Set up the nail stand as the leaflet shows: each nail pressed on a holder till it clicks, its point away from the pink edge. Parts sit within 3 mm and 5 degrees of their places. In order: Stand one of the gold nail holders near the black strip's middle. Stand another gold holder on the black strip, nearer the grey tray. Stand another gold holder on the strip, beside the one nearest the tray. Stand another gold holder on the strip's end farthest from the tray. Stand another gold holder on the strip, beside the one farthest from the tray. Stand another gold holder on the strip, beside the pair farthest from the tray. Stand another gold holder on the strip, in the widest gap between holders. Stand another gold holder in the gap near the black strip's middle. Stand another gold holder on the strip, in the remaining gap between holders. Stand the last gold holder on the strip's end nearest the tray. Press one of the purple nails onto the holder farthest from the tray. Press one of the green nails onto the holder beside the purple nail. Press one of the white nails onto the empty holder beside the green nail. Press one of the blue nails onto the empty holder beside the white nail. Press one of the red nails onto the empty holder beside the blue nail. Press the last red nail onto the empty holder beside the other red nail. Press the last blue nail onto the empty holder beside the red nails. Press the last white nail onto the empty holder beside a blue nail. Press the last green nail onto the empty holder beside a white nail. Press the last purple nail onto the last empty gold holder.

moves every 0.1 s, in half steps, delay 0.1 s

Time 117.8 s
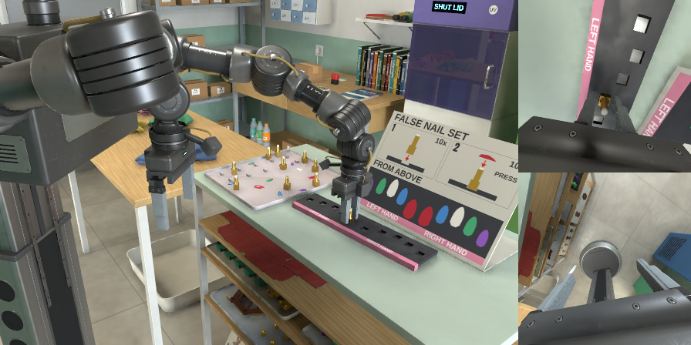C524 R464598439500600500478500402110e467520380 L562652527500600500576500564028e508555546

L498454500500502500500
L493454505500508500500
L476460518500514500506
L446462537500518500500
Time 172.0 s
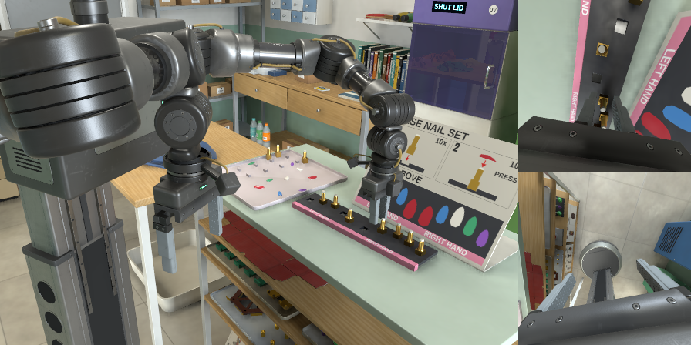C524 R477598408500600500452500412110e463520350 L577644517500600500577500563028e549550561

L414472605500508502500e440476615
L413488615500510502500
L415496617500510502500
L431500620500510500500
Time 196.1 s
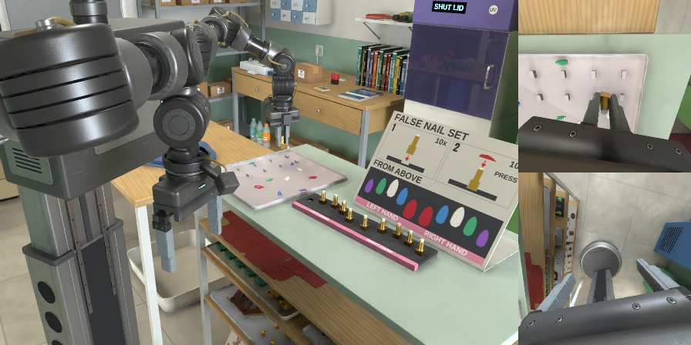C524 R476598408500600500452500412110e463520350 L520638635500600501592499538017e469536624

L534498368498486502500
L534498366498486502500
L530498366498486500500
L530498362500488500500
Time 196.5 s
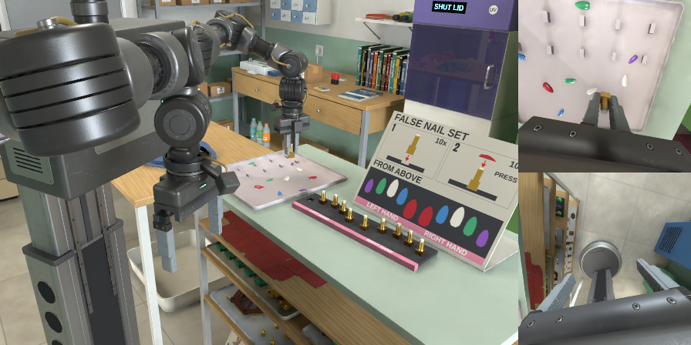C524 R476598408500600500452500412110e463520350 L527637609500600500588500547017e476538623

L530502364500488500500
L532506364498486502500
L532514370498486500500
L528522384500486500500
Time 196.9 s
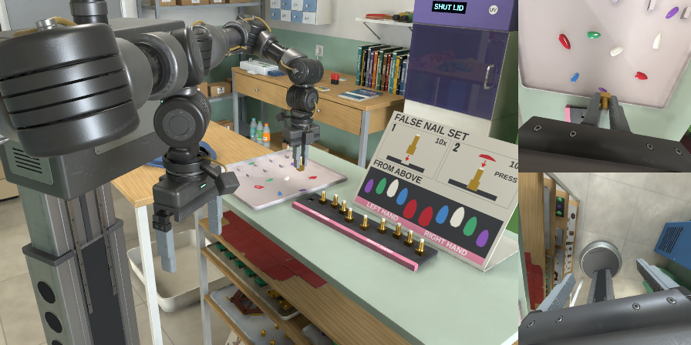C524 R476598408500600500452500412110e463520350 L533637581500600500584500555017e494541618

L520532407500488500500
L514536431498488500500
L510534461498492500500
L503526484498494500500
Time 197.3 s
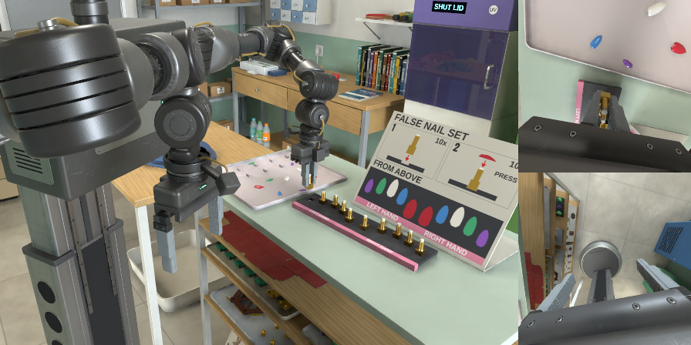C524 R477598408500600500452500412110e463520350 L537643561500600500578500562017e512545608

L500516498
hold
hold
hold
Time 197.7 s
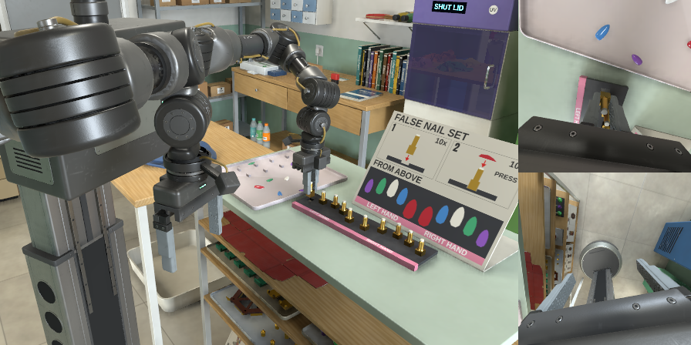C524 R476598408500600500452500412110e463520350 L538647559500600499577500564017e515546606

hold
hold
L500508500
L500516500
L500520498
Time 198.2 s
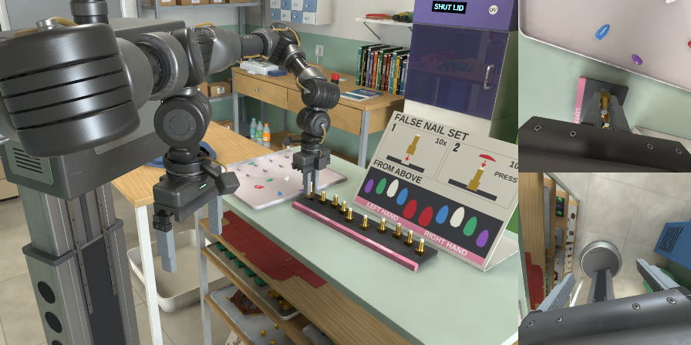C524 R476598408500600500452500412110e463520350 L538648559500600500577500564017e515546606

L500520498
L500516500
L500512500
L500506500
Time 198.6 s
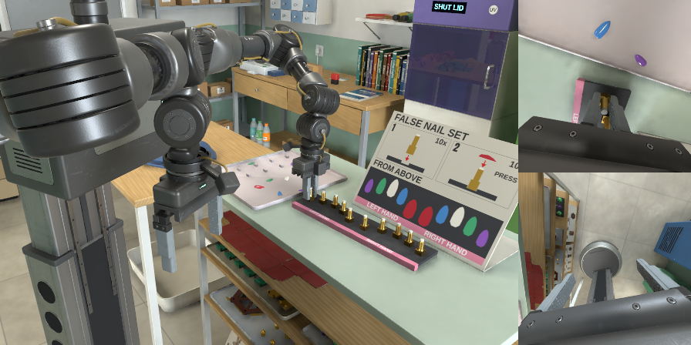C524 R476598408500600500452500412110e463520350 L538652559500600500577500564017e517548605

hold
hold
L500502500500500500514
L500502500500500500511
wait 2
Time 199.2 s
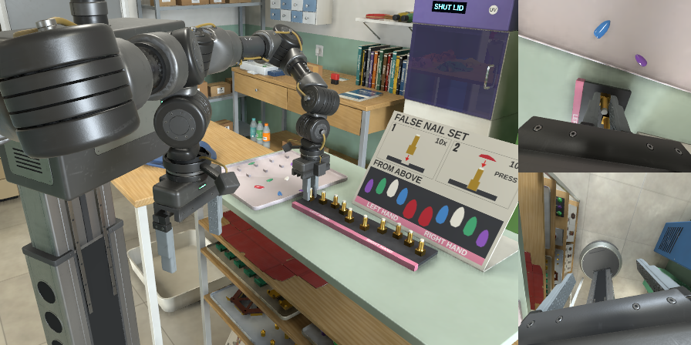C524 R476598408500600500452500412110e463520350 L538652559500600500577500564022e517548605

hold
hold
L500494498
L500482500
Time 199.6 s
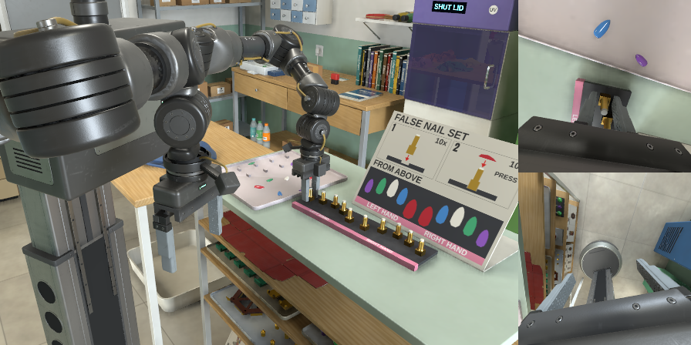C524 R476598408500600500452500412110e463520350 L538652559500600500577500564028e517548605

L500460502
L499436506
L494436528500506500508
L486458563502516500500
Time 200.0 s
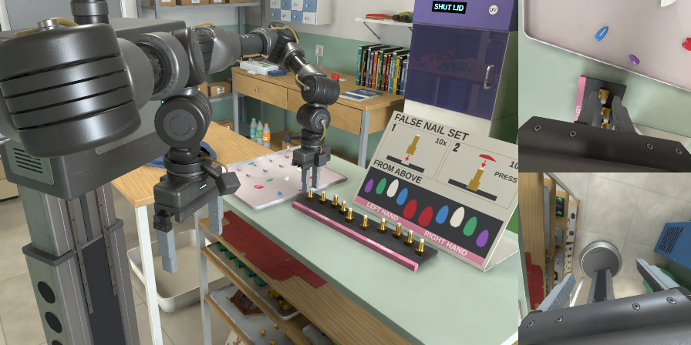C524 R477598408500600500452500412110e463520350 L538643560500600499577500564028e514546607

L480488587502528502500e424488543
Re500502500 L480512591500540502500e429494536
L483528573500546500500
L490536549500548500500
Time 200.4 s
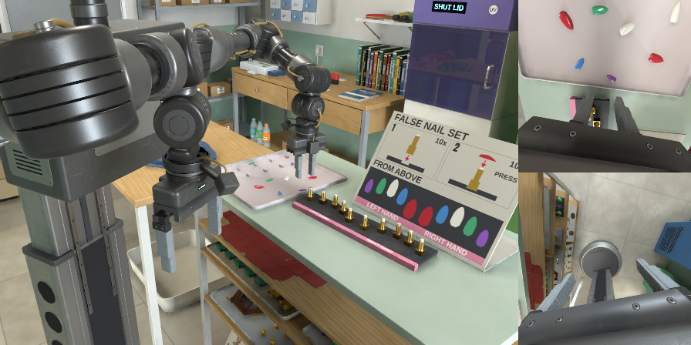C524 R476598408500600500452500412110e463520350 L534641576500600500589501545036e501543615

L492536525500542500500
L497526510500530500500
L500514504500518498500
L500506502
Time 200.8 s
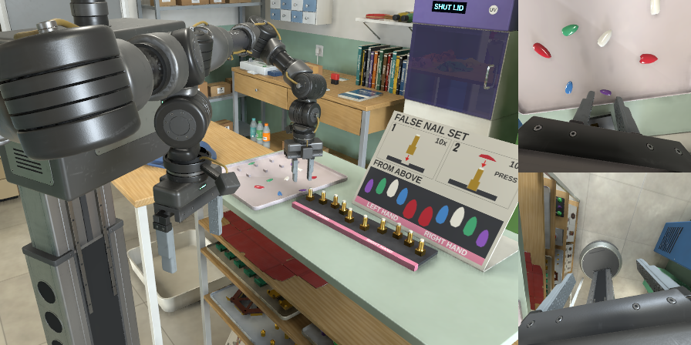C524 R477598408500600500452500412110e463520350 L533648581499600500598501521036e498543616

hold
hold
hold
hold
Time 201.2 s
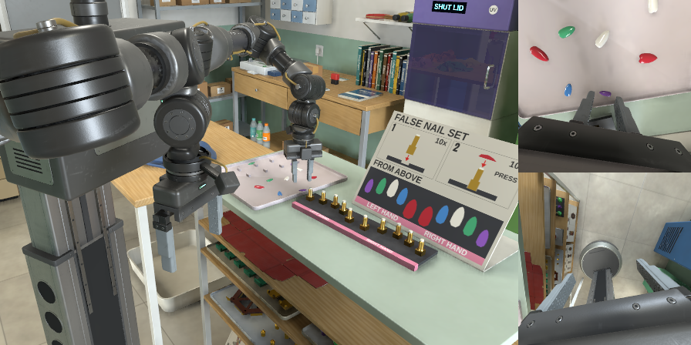C524 R476598408500600500452500412110e463520350 L533648582500600500598500519036e498543616

hold
L500512500
L500526500
L502534500
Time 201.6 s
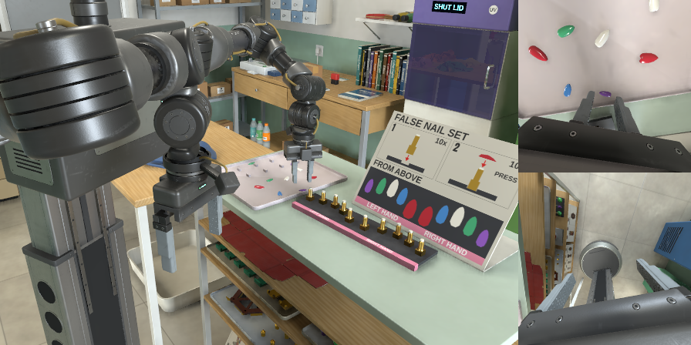C524 R476598408500600500452500412110e463520350 L533650581500600500598500519036e498543616

L500532500
L500524498
L498514500
L500506500
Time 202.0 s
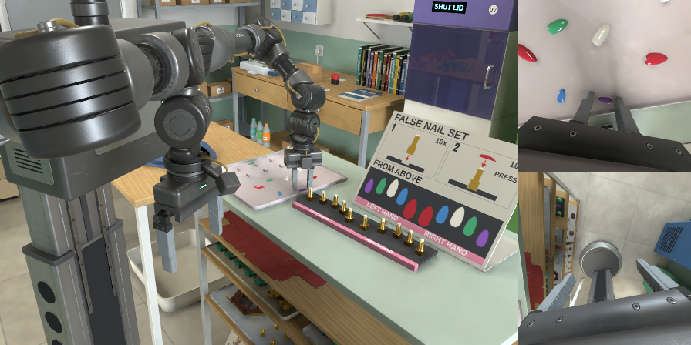C524 R477598408500600500452500412110e463520350 L533656581500600500598500519036e502544614

hold
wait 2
L500500500500500500483
hold
hold
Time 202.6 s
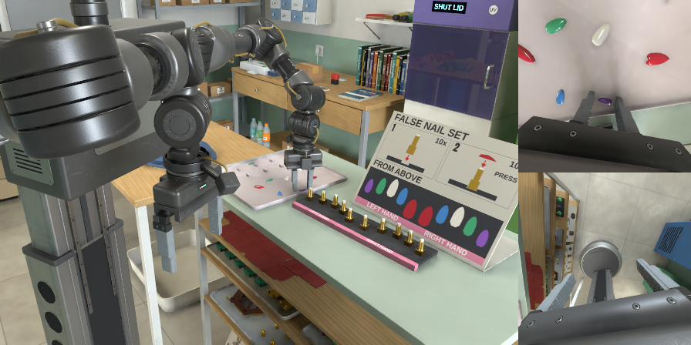C524 R476598408500600500452500412110e463520350 L533656582500600500598500519036e502544614

hold
hold
L500500498500500500494
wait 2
L500500500
hold
L500492500
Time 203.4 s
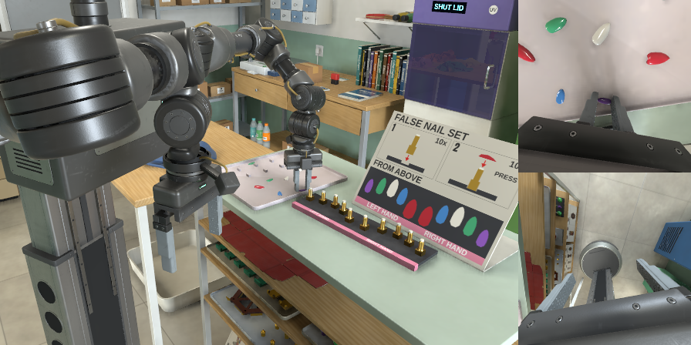C524 R476598408500600500452500412110e463520350 L533656581500600500598500519024e503544614

L500480500
L504454496500508500500
L507428489500524500500
L521422466502542500500
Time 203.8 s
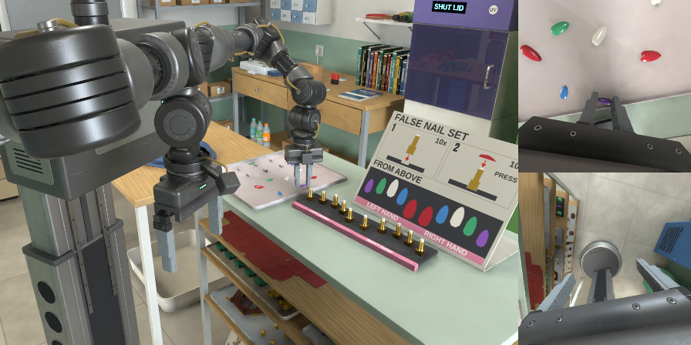C524 R477598408500600500452500412110e463520350 L534650581500600500599500516024e500543615

L542436437502558500500
L558460413502568502500
L567484402500570502500
L569498400500570500500
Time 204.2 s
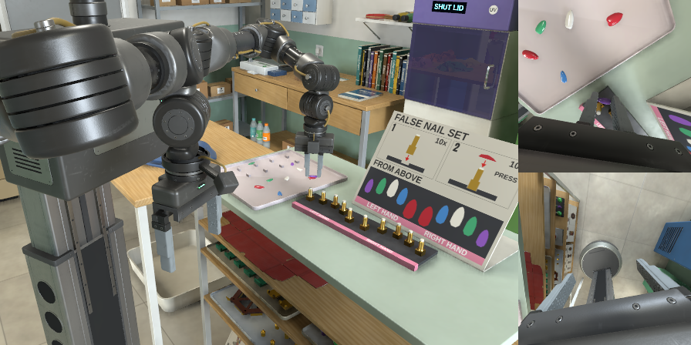C524 R476598408500600500452500412110e463520350 L542638568500600500597500475024e506543612

L569500402500570500500e599508426
L567500404500570500500
L571498402500570498500
L569502404500570500500
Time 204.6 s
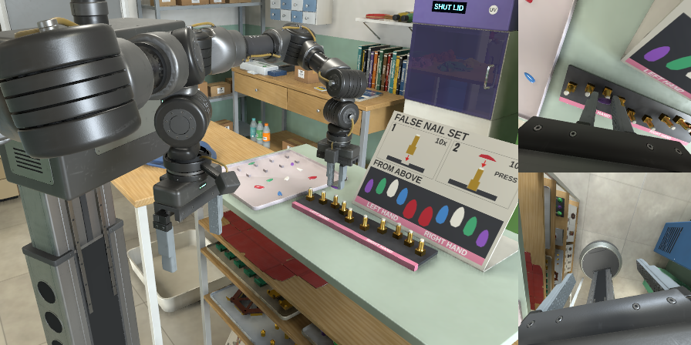C524 R476598408500600500452500412110e463520350 L556638548499600500573500432024e526545597

L571502402500570500500
L571500404500570498500
L569500402500570498500e561496397
L567498404500568498500e551492398
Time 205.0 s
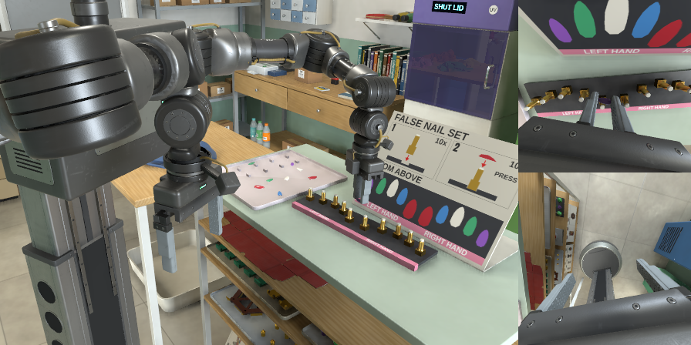C524 R477598408500600500452500412110e463520350 L570639528500600500532501405024e541547578

L567498402498570500500e548494392
L567500404500570500500e538496387
L571500404500570498500e535494379
L567500406500570498500
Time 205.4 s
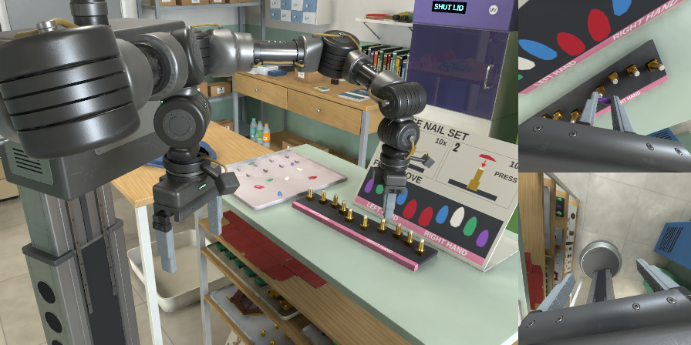C524 R476598408500600500452500412110e463520350 L584639508499600500483500401024e551546556

L560502417500570498500
L551500428498566498500
L541502443498562498500
L530504460500550498500
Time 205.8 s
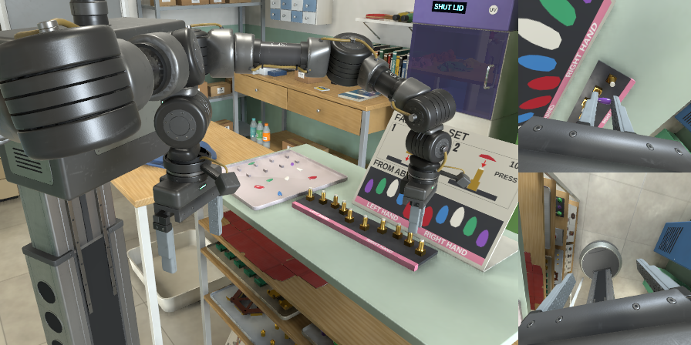C524 R477598408500600500452500412110e463520350 L595639491500600500440500420024e554545532

L518506474500538500500
L509506487500522500500
hold
hold
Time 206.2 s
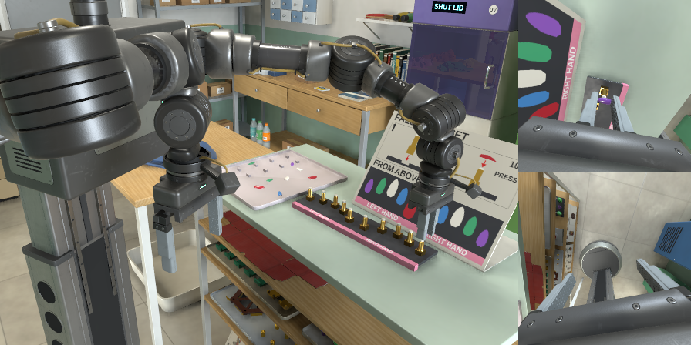C524 R477598408500600500452500412110e463520350 L599640487500600500423500436024e554546521

hold
hold
hold
L500506500
L498512502
